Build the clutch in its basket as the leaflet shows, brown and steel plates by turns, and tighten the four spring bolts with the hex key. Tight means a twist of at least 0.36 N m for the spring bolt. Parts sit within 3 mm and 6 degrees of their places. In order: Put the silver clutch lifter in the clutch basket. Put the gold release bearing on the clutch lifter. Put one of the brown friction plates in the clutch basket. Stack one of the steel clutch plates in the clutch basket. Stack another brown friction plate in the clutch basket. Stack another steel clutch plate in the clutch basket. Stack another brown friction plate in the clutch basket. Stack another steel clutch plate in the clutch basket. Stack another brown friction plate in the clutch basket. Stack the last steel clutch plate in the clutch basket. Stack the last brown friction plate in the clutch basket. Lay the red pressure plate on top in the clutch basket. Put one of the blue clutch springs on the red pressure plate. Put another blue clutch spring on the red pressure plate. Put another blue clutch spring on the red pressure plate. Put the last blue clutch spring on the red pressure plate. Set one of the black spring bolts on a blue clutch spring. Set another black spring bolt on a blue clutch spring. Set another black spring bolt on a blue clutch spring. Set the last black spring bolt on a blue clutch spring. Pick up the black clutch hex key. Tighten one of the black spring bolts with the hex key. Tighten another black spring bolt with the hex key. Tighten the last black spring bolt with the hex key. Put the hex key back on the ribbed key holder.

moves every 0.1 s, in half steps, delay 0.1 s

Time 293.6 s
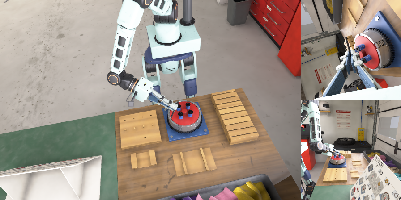C551 R496692388582542460463591519004e478580436

R500508500500502502500
R502506498500494502500
R502506498500494502500
hold
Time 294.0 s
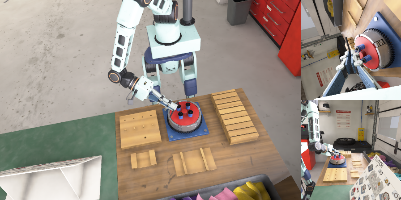C551 R495692389581541458464591520004e477580436

hold
R500500500
R502496498500496504500e512496500
R506494494500484502500e512506490
